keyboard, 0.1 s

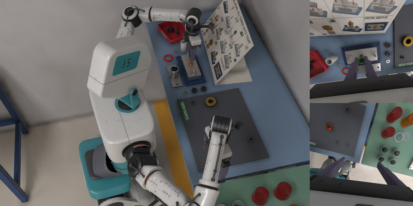R 173 1252 631, 0 100 0, 32 0 -95, 128. L 128 1331 1261, 0 100 0, 20 0 -98, 24. Base. Camera 1425, -4 81 59, 100 4 0

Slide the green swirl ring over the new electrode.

L> f2 x8
